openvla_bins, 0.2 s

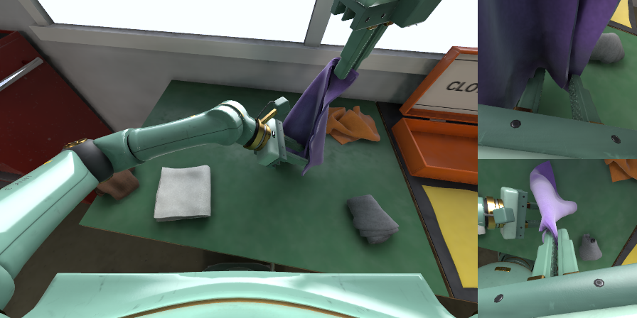R 170 -144 271, 2 45 89, 93 -34 15, 4. L 156 -10 437, 87 30 40, -4 84 -54, 32. Base. Head 0 57. Camera 1280, 0 -54 -84

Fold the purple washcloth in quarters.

128 128 128 128 128 128 5 129 129 128 128 120 115 72 128 128 128 128 128
